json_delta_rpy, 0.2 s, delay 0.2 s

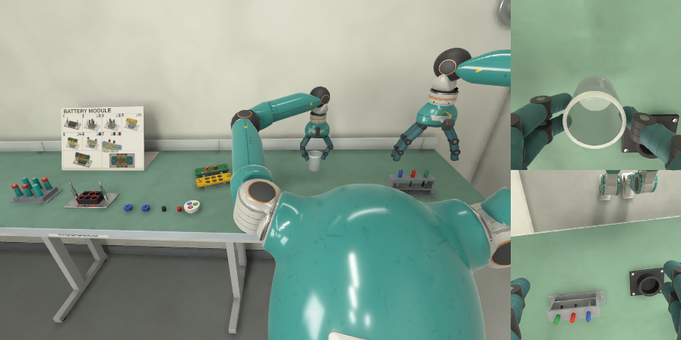R 316 -195 271, 0 0 -100, 0 100 0, 126, tips 0 -75 146, 12 74 147, -12 74 147. L 574 81 123, 0 0 -100, 0 -100 0, 46, tips 0 32 145, 12 -31 146, -12 -31 147. Camera -411 143 645, 84 16 -51, 15 -99 -5

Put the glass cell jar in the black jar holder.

{"left": {"position": {"x": -17.2, "y": -18.8, "z": 0.1}, "grip": 0.24}}
